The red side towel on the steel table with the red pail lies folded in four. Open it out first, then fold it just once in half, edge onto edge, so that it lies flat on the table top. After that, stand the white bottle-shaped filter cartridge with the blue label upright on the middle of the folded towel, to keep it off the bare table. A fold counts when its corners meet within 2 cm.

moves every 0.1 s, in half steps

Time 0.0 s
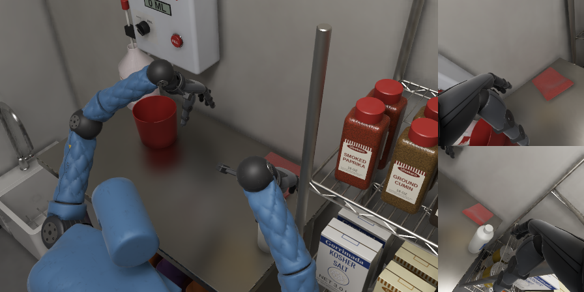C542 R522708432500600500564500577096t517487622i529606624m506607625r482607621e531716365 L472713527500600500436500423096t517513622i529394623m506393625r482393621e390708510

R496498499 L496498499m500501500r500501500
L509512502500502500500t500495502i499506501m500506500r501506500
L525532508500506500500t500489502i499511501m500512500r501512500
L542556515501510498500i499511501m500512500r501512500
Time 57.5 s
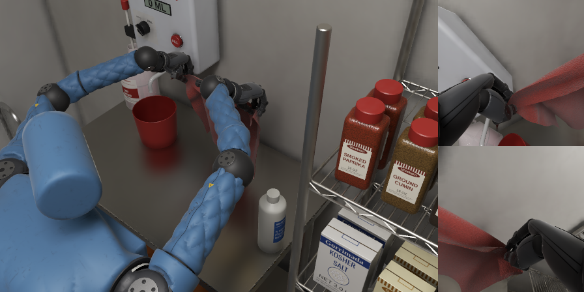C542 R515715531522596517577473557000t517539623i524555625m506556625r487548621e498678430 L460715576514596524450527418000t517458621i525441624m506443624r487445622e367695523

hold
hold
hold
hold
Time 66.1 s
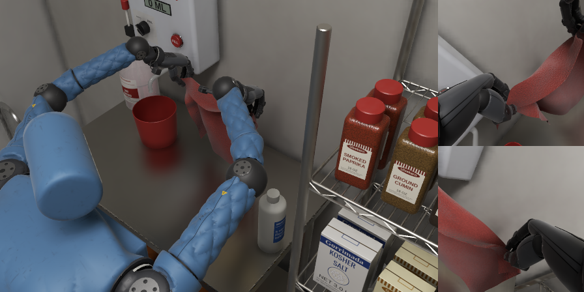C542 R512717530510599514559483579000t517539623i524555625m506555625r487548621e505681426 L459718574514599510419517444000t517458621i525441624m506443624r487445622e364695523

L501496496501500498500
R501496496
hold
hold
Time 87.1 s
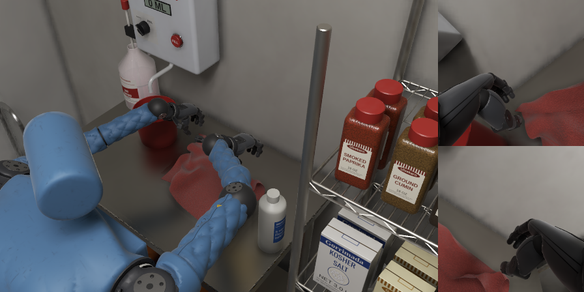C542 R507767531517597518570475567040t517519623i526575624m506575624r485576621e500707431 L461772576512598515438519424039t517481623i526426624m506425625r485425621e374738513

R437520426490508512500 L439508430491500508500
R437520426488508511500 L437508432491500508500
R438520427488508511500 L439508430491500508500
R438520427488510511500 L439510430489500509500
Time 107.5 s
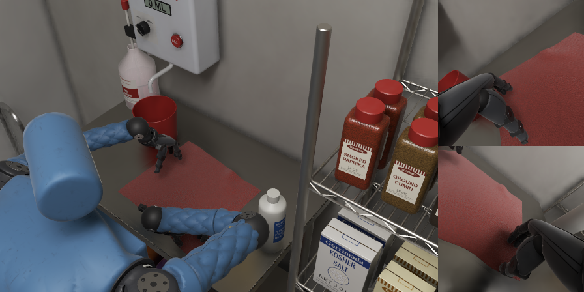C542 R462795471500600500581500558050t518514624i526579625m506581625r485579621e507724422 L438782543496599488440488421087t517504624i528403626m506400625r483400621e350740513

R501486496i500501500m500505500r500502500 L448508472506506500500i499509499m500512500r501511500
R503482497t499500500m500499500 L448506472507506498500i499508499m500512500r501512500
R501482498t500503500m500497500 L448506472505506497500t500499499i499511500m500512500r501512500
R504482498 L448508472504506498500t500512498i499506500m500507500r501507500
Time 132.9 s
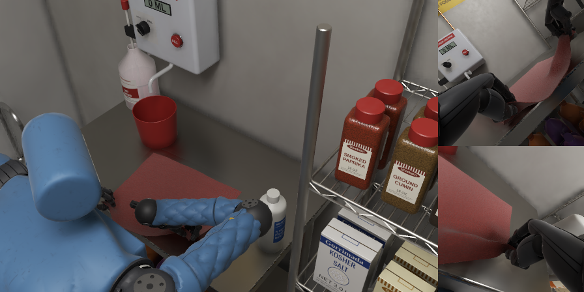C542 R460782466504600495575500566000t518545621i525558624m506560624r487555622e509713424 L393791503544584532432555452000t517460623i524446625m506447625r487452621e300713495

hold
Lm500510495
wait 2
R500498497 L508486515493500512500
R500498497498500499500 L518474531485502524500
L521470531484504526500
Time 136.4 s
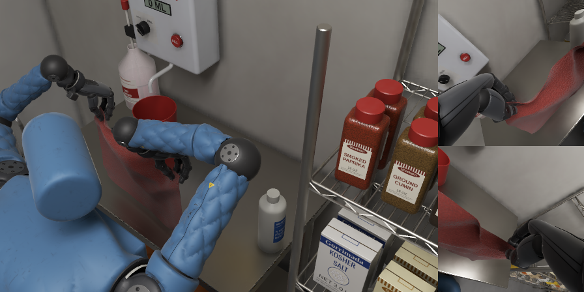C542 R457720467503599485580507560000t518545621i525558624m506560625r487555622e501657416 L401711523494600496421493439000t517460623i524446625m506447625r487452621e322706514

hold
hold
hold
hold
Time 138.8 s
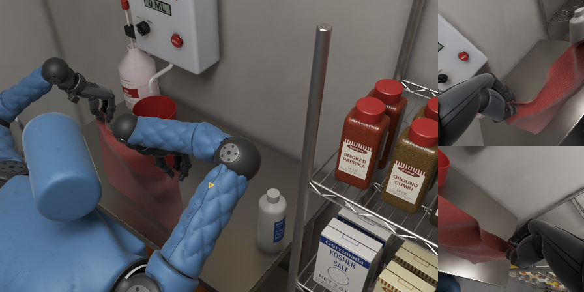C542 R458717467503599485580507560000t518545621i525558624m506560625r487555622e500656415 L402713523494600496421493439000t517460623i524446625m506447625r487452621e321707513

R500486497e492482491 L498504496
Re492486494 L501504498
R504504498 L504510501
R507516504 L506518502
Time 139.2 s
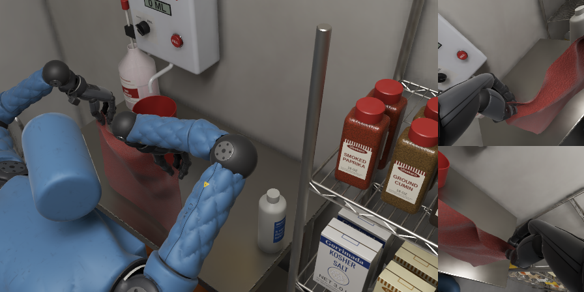C542 R458716467503599485580507560000t518545621i525558624m506560625r487555622e499653414 L402716523494600496421493439000t517460623i524446625m506447625r487452621e319707512

R510524506 L509524505
R510528506501500498500 L510526506
R514528509 L514526509
R515526513501500498500 L517526514
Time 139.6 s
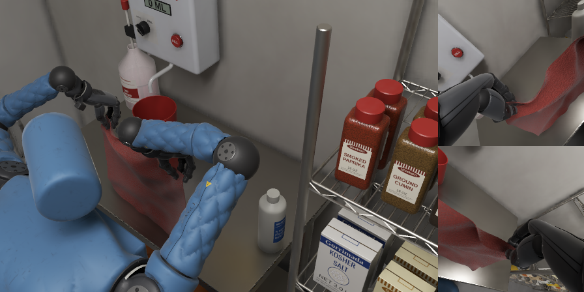C542 R460722469503599485580506560000t518545621i525558624m506560625r487555622e500656416 L404721525494600496421493439000t517460623i524446625m506447625r487452621e319709512

R520526517501500498500 L521526518
R524526521 L524526521
R526526522503500500500e512528510 L524526521
R524526521e512530510 L524526521
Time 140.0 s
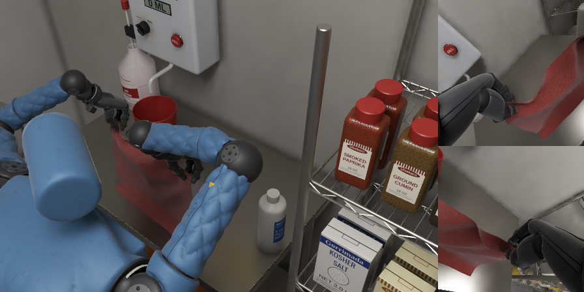C542 R465729475504599486580505560000t518545621i525558624m506560625r487555622e502661418 L409728530494600496421493439000t517460623i524446625m506447625r487452621e323713513

R524528521501500498500 L524526521
R526530525 L526528522501500498500
R528532526501500498500 L529532527
R531536529503500497500 L531536529503498497500
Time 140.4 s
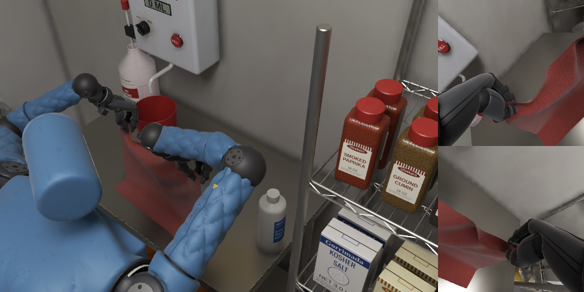C542 R471736481505599486580504560000t518545621i525558624m506560625r487555622e504666420 L415736537494600496421493439000t517460623i524446625m506447625r487452621e328717515

R532538530 L532536530
R532538530 L532538530503498497500
R534538528503500500500 L534538528
R534536528 L532538527504498498500
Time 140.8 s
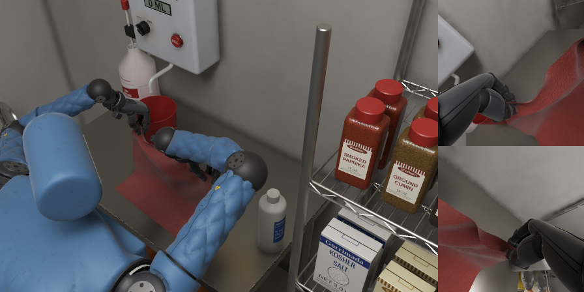C542 R477744488506599487580503560000t518545621i525558624m506560625r487555622e505673422 L422744543496600497422495438000t517460623i524446625m506447625r487452621e333723516

R532536530503500497500 L531536529
R532538530 L532536530503498497500
R532538530 L532536530
R532536530503498500500 L532536530503500497500
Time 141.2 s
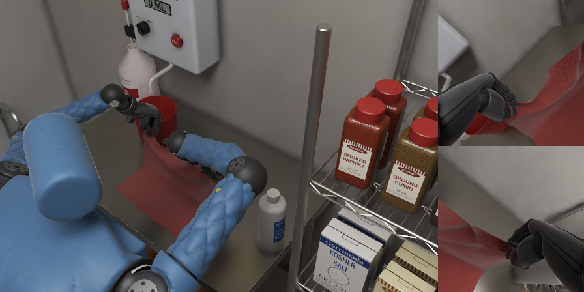C542 R486754496507599488580502560000t518545621i525558624m506560625r487555622e505680425 L430754551498600498422497437000t517460623i524446625m506447625r487452621e340728516

R529534527 L529536527
R529532524503500497500 L528532523503498497500
R523526519 L523524519
R517520514 L517518514
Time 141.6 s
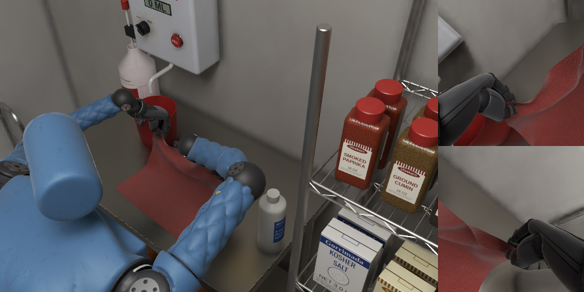C542 R492762502508599488579500561000t518545621i525558624m506560625r487555622e504686427 L436762558500600499423499437000t517460623i524446625m506447625r487452621e346731516

R509510508 L509508508
hold
hold
hold
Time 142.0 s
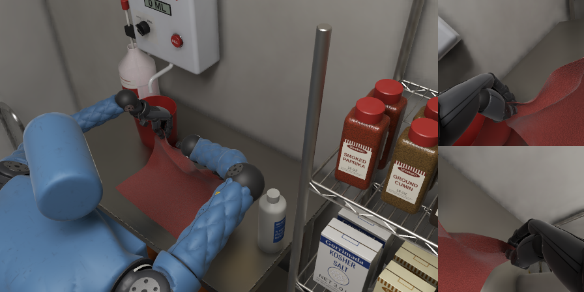C542 R493764504508599489579500561000t518545621i525558624m506560625r487555622e504687428 L437763559500600500423499437000t516460623i524446625m506447625r487452621e347732516

R501496496
hold
hold
R489498485 L489498485
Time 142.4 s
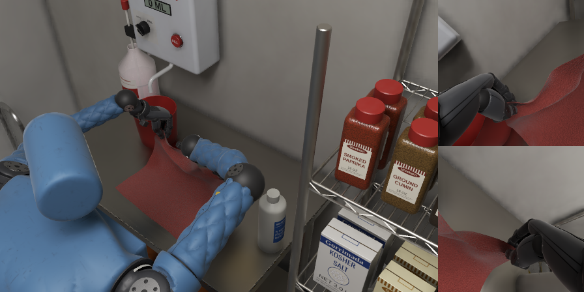C542 R493763504508599489579500561000t518545621i525558624m506560625r487555622e504687428 L437763559500600500423500437000t517460623i524446625m506447625r487452621e347732516

R477502475 L475500471502502501500
R467504465 L464502462500504500500
R463506461 L459506458500506500500
R461510459 L458510457503508497500
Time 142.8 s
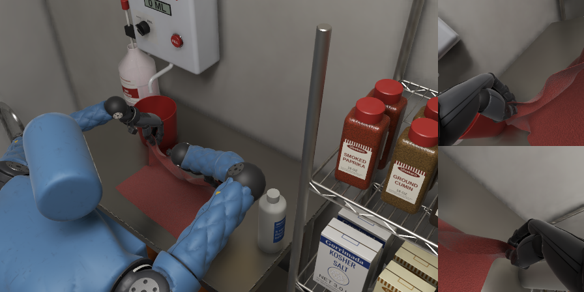C542 R485765496509599489579500561000t518545621i525558624m506560625r487555622e505686427 L429765551500600501420500439000t517460623i524446625m506447625r487452621e338732514

R461516459499500502500 L458514457504508495500
R461520459497500503500 L458520457504506495500
R464526462497500503500 L459524458504506493500
R467532465499500504500 L461530462505508491500
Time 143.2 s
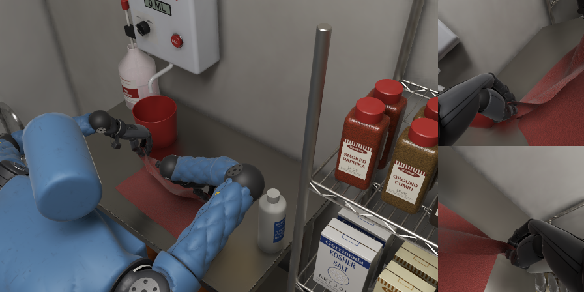C542 R477771488507599488579502561000t518545621i525558624m506560625r487555622e504687428 L420770542505600504418507444000t517460623i524446625m506447625r487452621e323729509

R469534469499502504500 L463536463505508491500
R472536471499502504500 L467536467505506491500
R476536472498500506500 L472536471505506491500
R482534477500498506500 L477536475505506494500
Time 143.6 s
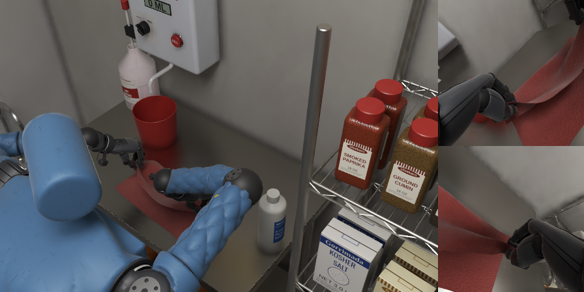C542 R471779482503599487579506561000t518545621i525558624m506560625r487555622e503692429 L413779536512599508415515449000t517460623i524446625m506447625r487452621e312724503

R485534480500498506500e507536498 L481534476504504495500
R486534483500500506500e514546493 L481534479502502494500
R487532484500500506500e511542493 L483534480504504493500
R492528485502500504500e507526495 L487530484504504495500
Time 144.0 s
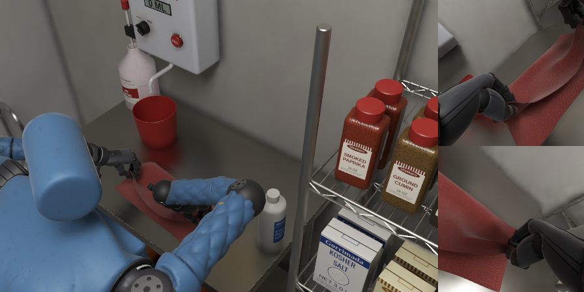C542 R468787479499599488579509561000t518545621i525558624m506560625r487555622e505701428 L409787532517598510415520452000t517460623i524446625m506447625r487452621e308722500

R493524489503500505500 L489524488504502495500
R495522491503500505500 L492522491502502494500
R496518492503500505500 L494520492501502496500
R500510494 L498510493501502498500
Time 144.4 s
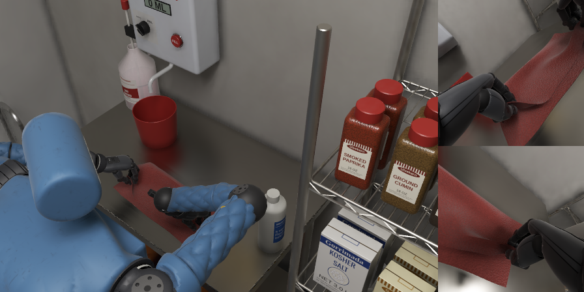C542 R467792478495599490578510561000t518545621i525558624m506560625r487555622e506704427 L408792531521597511415523453000t517460623i524446625m506447625r487452621e306724498

R500502497
L500498497
hold
hold
R498498499 L497498500
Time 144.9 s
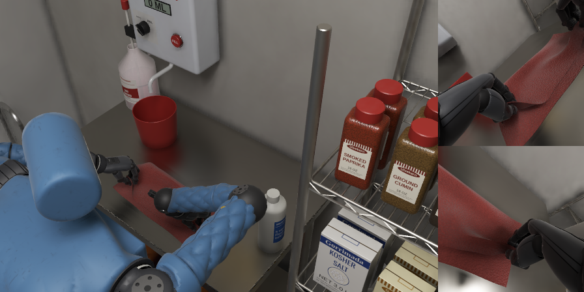C542 R467792478495599490578510561000t518545621i525558624m506560625r487555622e506705427 L408792531521597511415524454000t517460623i524446625m506447625r487452621e306724498

R497498500 L493498502
R496498502 L491496505
R493496502 L489496507
R494496500 L492498504
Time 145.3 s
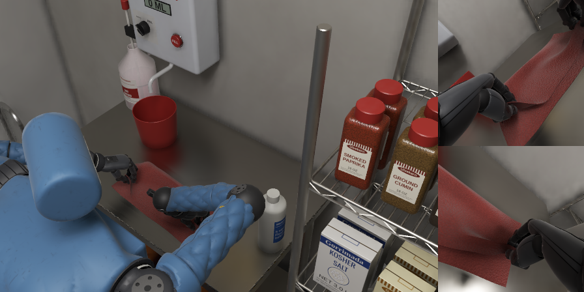C542 R465792479495599490578510561000t518545621i525558624m506560625r487555622e505705428 L406792533521597511415524454000t517460623i524446625m506447625r487452621e306722498

L496498499
R501498498
hold
hold
hold
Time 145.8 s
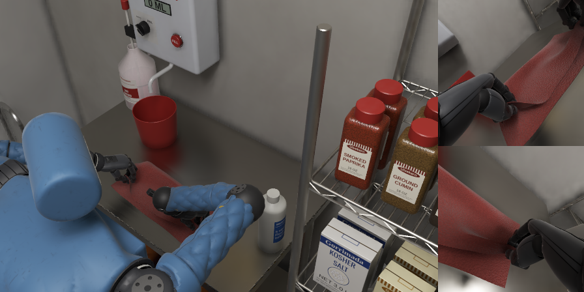C542 R465792479495599490578510561000t518545621i525558624m506560625r487555622e505705428 L406792533521597511415523454000t517460623i524446625m506447625r487452621e305722498

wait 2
R498498496 L498496496
R497498495t502516492i499486494m500491496r500500499 L497496495t504475489i499514494m500507496r500498500
R495498493t500502499i500495498m500497499r500504499 L494496495t502490495i500505497m500500498r499493500
R495496493t499491502i500501500m500499500r499506499 L492498494t501500499i500500499m500498499
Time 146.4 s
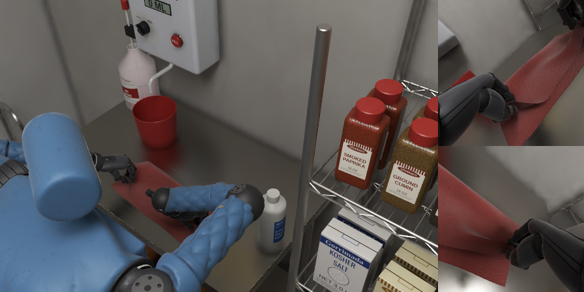C542 R465792479495599490578510561000t518544621i525559625m506560625r487556621e505705428 L405792532521597511415524454000t517460623i524445624m506446624r487449621e305721498

R495496493t499483503i501507500m500505500r499508500 L494498492t500509500i501493500m500492500r499492500
R495498493t499487503i500503500m500502500r500504500 L495496493t500506501i500496501m500495501
R495498493t499487501i501508500m500507500r499507500 L494496495t500510501i501490501m500491501r499492500
R498498493t500497500i500502500m500502500r500503500 L494496495t500504500i500497500m500497500
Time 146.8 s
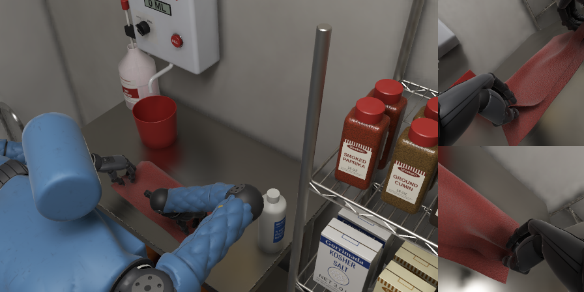C542 R464792478495599490578510561020t517528624i525565624m506565625r486564621e504705429 L404792532521597511415523454013t517468624i525438625m506438625r486440621e304720498

R497498495t500494500i501507500m500507500r499508500 L495496493t500507500i501493500m500493500r499491500
R497498495t500499500i500502500m500502500r500503500 L495496493t500501500i500499500m500499500r500497500
R495498493t500493500i501507500m500507500r499507500 L494496492t500506500i501494500m500494500r499493500
R495496493t500498500i500502500m500502500r500502500 L492496494t500502500i500498500m500498500r500498500
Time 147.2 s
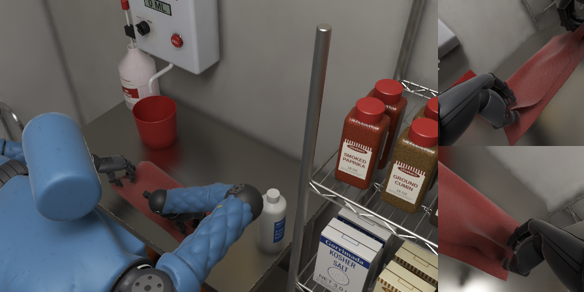C542 R463792477495599490578510561027t517525624i526569624m506569625r485569621e504706429 L403792531521597511415524454020t517471623i525435625m506435625r486434621e303718497

R495496493t500493500i501507500m500507500r499507500 L494496495t500508500i501493500m500493500r499493500
R495498493t500498500i500501500m500501500r500502500 L495496493t500502500i500498500m500498500r500499500
R495498493t500493500i501506500m500506500r499507500 L494496492t500507500i501494500m500494500r499494500
R495498493t500498500i500501500m500501500r500501500 L494496492t500502500i500499500m500499500r500499500
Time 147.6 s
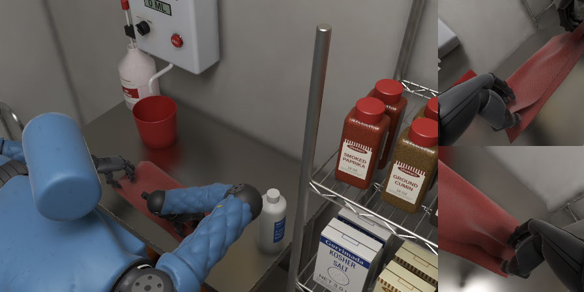C542 R462792476495599490578510561040t517519624i526575625m506575625r485576621e504706429 L401791530521597511415524454033t517478623i526428625m506428625r485428621e303716497

R497498495t500493500i501507500m500507500r499506500 L494496495t500507500i501493500m500493500r499493500
R497498495t500498500i500502500m500502500r500501500 L494498495t500502500i500498500m500498500r500498500
R495498493t500493500i501507500m500507500r499507500 L494496495t500507500i501493500m500493500r499493500
R495494493 L494492495t500508500i501492500m500492500r499492500
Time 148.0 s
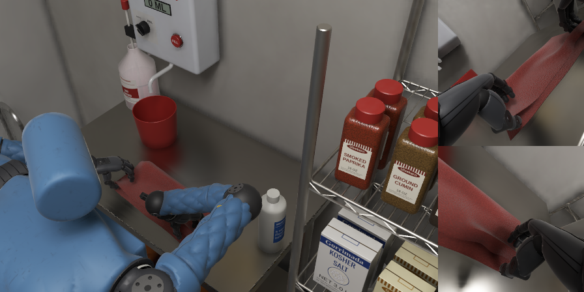C542 R461792476495599490578510561048t517515624i526579625m506579625r485579621e503706429 L400791530521597511415524454041t516482623i526424625m506424625r485424621e302715497

R498478493 L498478496
R500460497 L503460500
R501442498 L505440504
R501432496 L506430505
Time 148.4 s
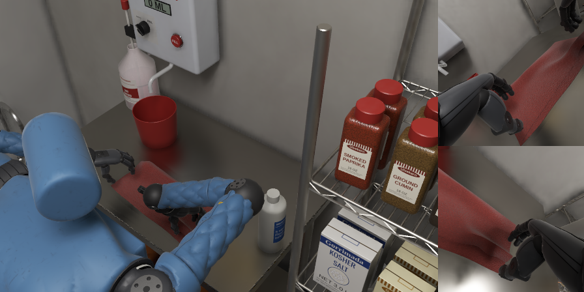C542 R460784475495599490578510561056t517511624i527583625m506583625r484583621e505701429 L400784531521597511415523454056t516489623i527417625m506417625r484417621e302708498

R501434496 L506434502
R500446497 L504446501
R500468497 L503468500
hold
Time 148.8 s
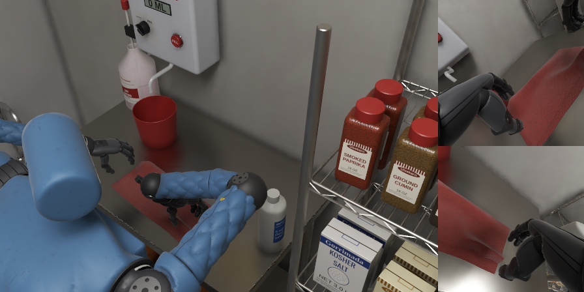C542 R460773475495599490578510561056t517511624i527583625m506583625r484583621e506694427 L402773532521597511415523454056t516489623i527417625m506417625r484417621e302699499

hold
hold
R505514504503498497500 L522502495500498503500
R509532511507496495500 L546508495496496507500e516626500
R513542516509494492500 L557512491494496510500
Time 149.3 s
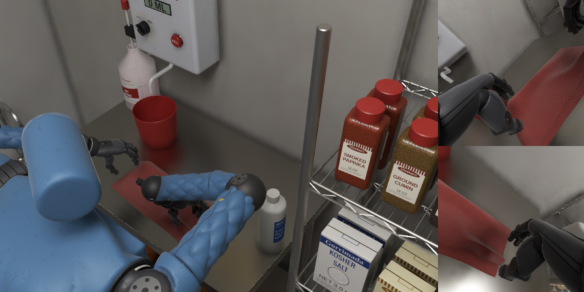C542 R462777477497600492578507563056t517511624i527583625m506583625r484583621e505696428 L406774532518598510415520452056t516489623i527417625m506417625r484417621e304713499

R516546516511494491500 L562510489495498509500
R512542513509494492500 L560512488495498509500
R509532511507496495500 L560510491495496509500
R509526505504498498500e501526498 L559510492495496509500
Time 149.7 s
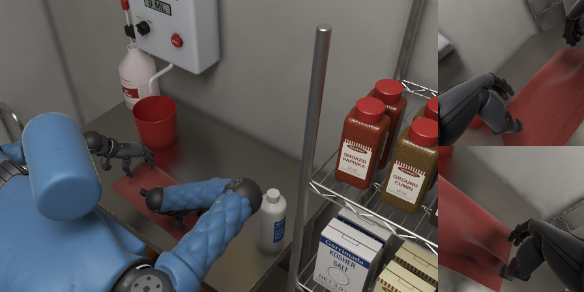C542 R465787481503600498575499566056t517511624i527583625m506583625r484583621e503701430 L420777530510599506415512449056t516489623i527417625m506417625r484417621e317735502

R509522502e508528494 L559510492495496509500
R510520506e505530494 L557510491495496509500
R511518509e505526494 L550508493496496507500
R509516508e500524497 L529502496499498504500
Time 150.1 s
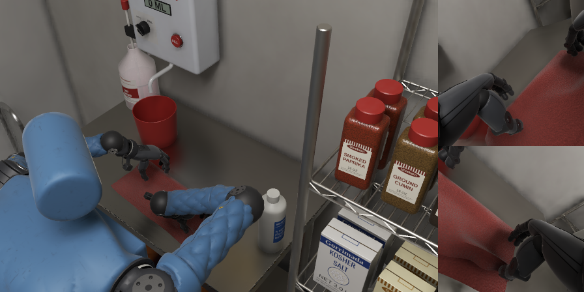C542 R466791482503600498575499566056t517511624i527583625m506583625r484583621e504707428 L431780529504600502415504447056t516489623i527417625m506417625r484417621e333745504

R508516506
R506512505 L500496497
R504510501
R503506500
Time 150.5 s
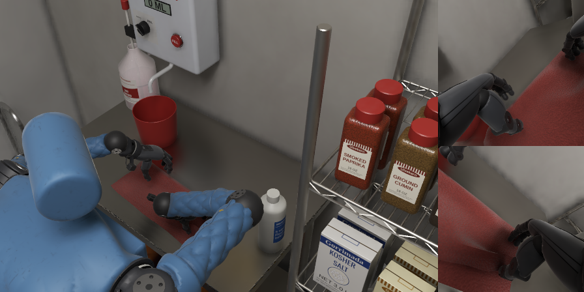C542 R468795484503600498575499566056t517511624i527583624m506583625r484583621e504710428 L433780528503600502416503446056t516489623i527417625m506417625r484417621e335746504

hold
hold
hold
R501492496 L500506494499496502500
R500480494t501500500 L499516492499490502500t500506500i501494500m500494500r499494500
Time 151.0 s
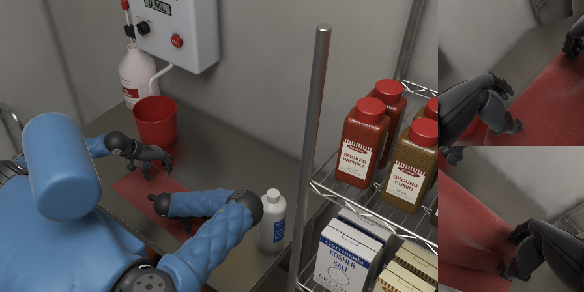C542 R468795484503600498575499566056t516510623i527583624m506583625r484583621e504710428 L433781528502600501416503445056t516489623i527417625m506417625r484417621e335746504

R498468496 L498522490500488503500t500512500i501489500m500489500r499488500
R497460495 L498524490500490503500t500512500i501488500m500488500r499488500
R498458493 L498526490499492502500
R500464494 L498526493499494502500
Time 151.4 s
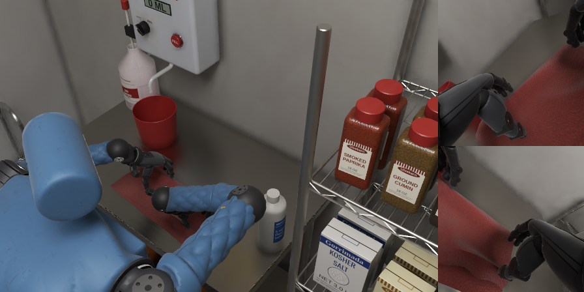C542 R468787484503600499575499566056t517510623i527583625m506583625r484583621e506705428 L433787527501600501421501439080t516501624i528405625m506405625r483405621e336749502

R500478497 L497526495
L495526493
L495524493
L497520495
